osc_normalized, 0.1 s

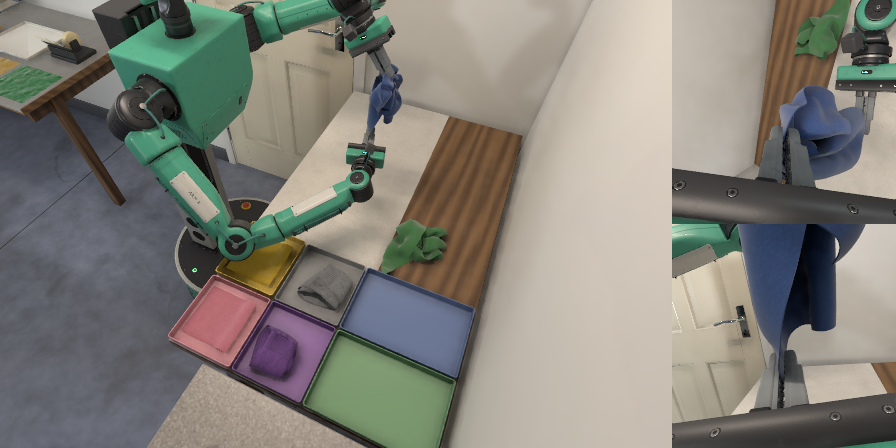R 562 145 231, -24 96 14, 97 24 0, 3. L 606 107 460, 57 0 -82, -82 0 -57, 4. Base. Camera 876 -777 1013, -26 56 -79, 91 42 0

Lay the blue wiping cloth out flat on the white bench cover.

[0.000, 0.000, 0.000, 0.000, 0.000, 0.000, 1.00, 0.000, 0.000, 0.000, 0.000, 0.000, 0.000, 0.90, 0.000, 0.000, 0.000]
